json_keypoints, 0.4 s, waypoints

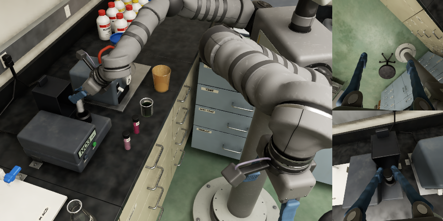R 757 -61 188, 63 -35 -70, -48 -88 0, 23. L 351 531 366, 0 0 -100, 0 -100 0, 124. Camera 579 767 890, -12 -70 -70, -99 17 1
{"right": {"points": [681.8, -19.7, 272.3, 767.2, -42.5, 188.4, 746.8, -79.9, 188.5]}, "left": {"points": [351.2, 531.0, 486.3, 351.2, 459.1, 366.3, 351.2, 603.1, 366.4]}}

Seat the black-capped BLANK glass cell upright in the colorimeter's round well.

{"right": {"points": [680.4, -21.1, 263.0, 763.4, -48.0, 179.0, 747.6, -76.9, 179.1]}}
